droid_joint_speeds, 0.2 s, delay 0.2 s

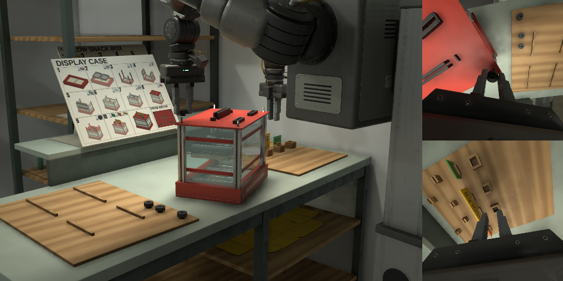R joints 101 24 -123 64 -68 21 41, 642 -318 147, 0 0 -100, -100 0 0, 20. L joints 118 27 -116 116 -68 17 162, 479 200 246, 0 0 -100, 23 97 0, 24. Torso joints 805. Base. Camera -587 957 454, 76 -61 -22, -63 -78 0

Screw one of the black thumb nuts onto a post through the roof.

[0.00, 0.00, 0.00, 0.00, 0.00, 0.00, 0.00, 0.82, -0.01, 0.01, -0.01, -0.03, 0.00, -0.01, -0.04, 0.82, 0.000, 0.000, 0.000, 0.00]
